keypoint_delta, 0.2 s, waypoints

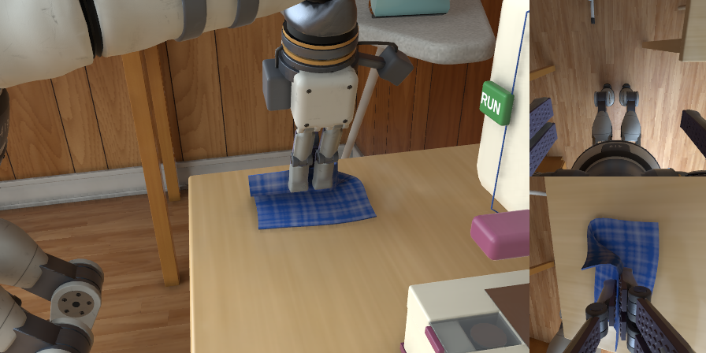R 33 265 489, -5 95 29, 14 30 -95, 2. L -158 41 763, 0 100 0, 13 0 -99, 120. Camera 313, -3 48 88, 100 6 0

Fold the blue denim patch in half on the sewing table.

R501507490500498506499496515 L500500500500500500500500500
